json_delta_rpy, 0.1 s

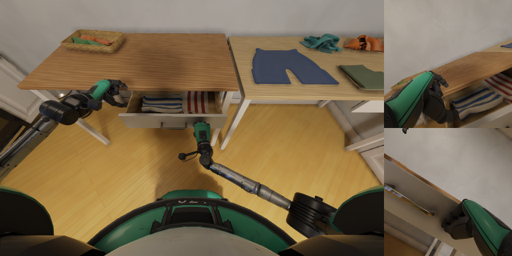R 491 -19 725, 74 14 -66, 66 1 75, 0, tips 12 42 124, 22 43 123, 7 45 63, -10 43 56, -22 42 51. L 519 284 907, 44 -34 -83, -88 -1 -47, 42, tips 15 -8 124, 15 -86 126, 6 -44 74, -10 -40 66, -22 -40 59. Base. Head 0 52. Camera 121 0 1295, 53 0 -85, 0 -100 0

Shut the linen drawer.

{"right": {"position": {"x": 9.6, "y": -0.8, "z": 0.3}, "rotation": {"roll": 0.1, "pitch": -0.3, "yaw": -0.1}, "thumb": {"thumb_x": 1.5, "thumb_y": 13.2, "thumb_z": -4.8}, "index": {"index_x": 3.2, "index_y": -14.6, "index_z": -7.1}}}
